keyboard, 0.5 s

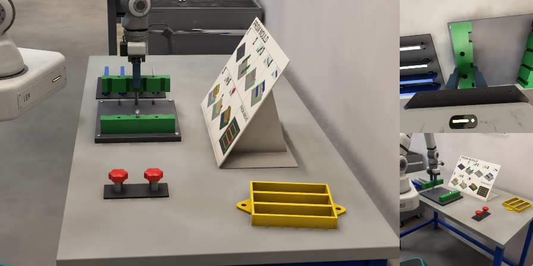R -164 607 1783, -1 100 -1, 10 -1 -99, 32. Base. Camera 693, 1 39 92, 100 -2 0

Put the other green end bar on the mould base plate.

> f34 x31
